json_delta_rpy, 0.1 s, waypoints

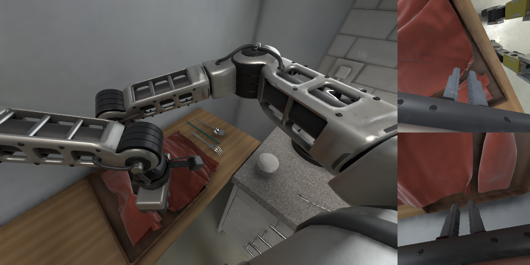R 471 65 72, 32 14 -94, -40 92 0, 16. L 284 -4 57, 0 0 -100, -93 36 0, 16. Base. Head -22 45. Camera 115 -30 442, 66 -27 -71, -37 -93 0

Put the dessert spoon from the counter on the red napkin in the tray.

{"right": {"position": {"x": 9.3, "y": -53.5, "z": 20.4}, "rotation": {"roll": -2.0, "pitch": 4.7, "yaw": -0.1}}, "left": {"position": {"x": -1.5, "y": 19.5, "z": 24.9}, "rotation": {"roll": 0.2, "pitch": -0.2, "yaw": -1.1}}, "base": {"forward": 0.5, "left": 0.0, "turn_left": 0.0}, "head": {"pan": 0.1, "tilt": 0.0}}
